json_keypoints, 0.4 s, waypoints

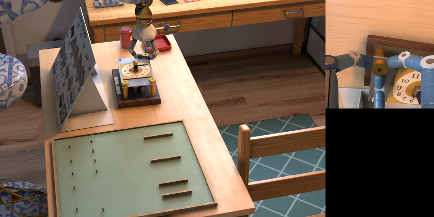R 681 151 85, 0 0 -100, -39 -92 0, 25, tips 0 -21 132, 17 11 132, -17 10 132. Base. Camera 420 -1661 1183, 14 79 -59, 98 -19 -2
{"arm": {"points": [680.5, 150.5, 205.1, 689.5, 171.2, 85.2, 672.2, 130.0, 85.1], "thumb": [0.0, -21.1, 131.8], "index": [16.8, 10.9, 132.1], "middle": [-17.4, 9.6, 131.9]}, "base": [0.0, 0.0, 0.000]}

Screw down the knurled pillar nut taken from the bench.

{"arm": {"points": [680.3, 150.3, 206.2, 666.3, 172.9, 86.2, 695.1, 128.2, 86.2], "thumb": [0.0, -24.0, 132.8], "index": [21.2, 12.7, 132.0], "middle": [-21.3, 12.3, 131.9]}, "base": [0.1, -0.2, 0.000]}
